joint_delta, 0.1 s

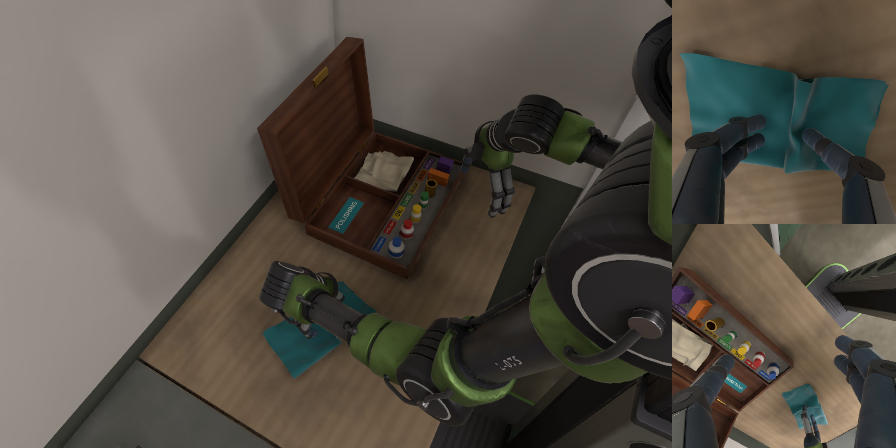R joints -3 -43 141 -28 -69 -134, 254 -259 248, 0 0 -100, -77 64 0, 110, tips 0 -64 146, 12 63 147, -12 63 147. L joints -11 9 64 39 -83 72, 460 77 33, 1 2 -100, -36 -93 -2, 40, tips 0 29 145, 12 -28 147, -12 -28 147. Torso joints 837. Base. Camera 173 450 983, 32 -52 -79, -87 -49 -3

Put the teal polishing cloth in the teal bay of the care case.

R500500500500500500501t500500500i500500500m500500500 L501505478501513489499t500499500i500500500m500501500 B500500500
